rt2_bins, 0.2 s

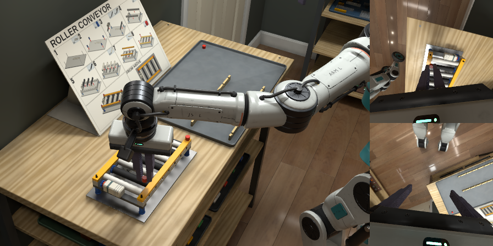R 439 33 1103, 0 0 -100, 0 100 0, 128. L 161 781 926, 15 -12 -98, 61 79 0, 12. Base. Camera -530 1118 1732, 65 -41 -64, -51 -86 4

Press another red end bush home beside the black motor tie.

0 128 128 128 128 128 128 0 118 137 128 128 128 128 255 128 128 128
